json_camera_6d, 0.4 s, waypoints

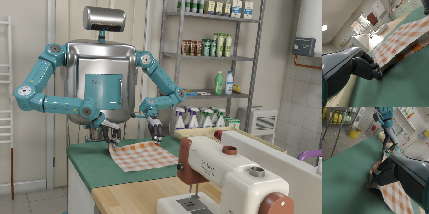R -230 174 1598, 1 97 25, 89 -12 43, 0, tips 14 40 125, 20 47 124, 4 51 126. L -24 172 1687, 8 99 -11, -44 13 89, 0, tips 16 -36 125, 21 -49 125, 4 -49 126. Base. Camera 1417, 7 -97 -21
{"right": {"position": [-0.230, 0.174, 1.598], "rotation": [-0.447, -0.222, 0.866, 0.894, -0.118, 0.432], "gripper": 0.000, "thumb": [0.014, 0.040, 0.125], "index": [0.020, 0.047, 0.124], "middle": [0.004, 0.051, 0.126]}, "left": {"position": [-0.024, 0.172, 1.687], "rotation": [-0.897, 0.026, -0.442, -0.435, 0.131, 0.891], "gripper": 0.000, "thumb": [0.016, -0.036, 0.125], "index": [0.021, -0.049, 0.125], "middle": [0.004, -0.049, 0.126]}, "base": [0.000, 0.000, 0.000]}

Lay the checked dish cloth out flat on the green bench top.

{"right": {"position": [-0.230, 0.175, 1.594], "rotation": [-0.447, -0.223, 0.866, 0.894, -0.101, 0.436], "gripper": 0.000, "thumb": [0.016, 0.052, 0.121], "index": [0.020, 0.042, 0.122], "middle": [0.005, 0.047, 0.123]}, "left": {"position": [-0.023, 0.165, 1.681], "rotation": [-0.893, 0.033, -0.449, -0.450, -0.069, 0.890], "gripper": 0.000, "thumb": [0.016, -0.056, 0.118], "index": [0.020, -0.036, 0.120], "middle": [0.005, -0.042, 0.123]}, "base": [0.000, 0.000, 0.000]}
